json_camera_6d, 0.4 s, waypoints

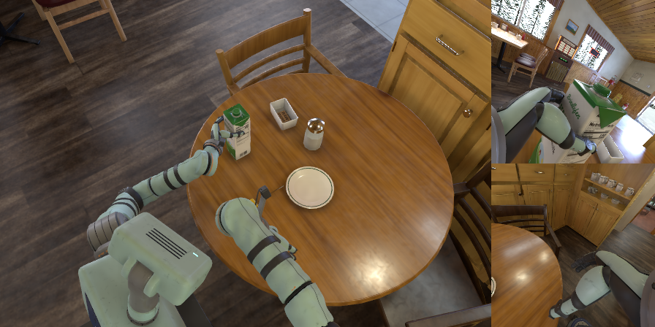R 83 185 1017, 13 9 99, 71 69 -16, 73, tips 13 -3 105, 20 81 105, 5 83 105. L -36 -133 1440, 82 -31 49, 54 71 -45, 70, tips 13 2 104, 18 -80 105, 4 -81 105. Camera 1320, -1 -52 -85
{"right": {"position": [0.083, 0.185, 1.017], "rotation": [0.696, -0.718, -0.027, 0.706, 0.690, -0.159], "gripper": 0.073, "thumb": [0.013, -0.003, 0.105], "index": [0.020, 0.081, 0.105], "middle": [0.005, 0.083, 0.105]}, "left": {"position": [-0.036, -0.133, 1.440], "rotation": [0.205, -0.629, -0.750, 0.541, 0.711, -0.449], "gripper": 0.070, "thumb": [0.013, 0.002, 0.104], "index": [0.018, -0.080, 0.105], "middle": [0.004, -0.081, 0.105]}}

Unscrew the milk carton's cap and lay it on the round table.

{"right": {"position": [0.086, 0.179, 1.031], "rotation": [0.855, -0.515, -0.059, 0.478, 0.828, -0.292], "gripper": 0.074, "thumb": [0.013, -0.004, 0.104], "index": [0.020, 0.083, 0.105], "middle": [0.005, 0.082, 0.105]}, "left": {"position": [-0.036, -0.134, 1.439], "rotation": [0.204, -0.629, -0.750, 0.541, 0.711, -0.449], "gripper": 0.064, "thumb": [0.012, 0.001, 0.104], "index": [0.018, -0.079, 0.105], "middle": [0.004, -0.073, 0.105]}}
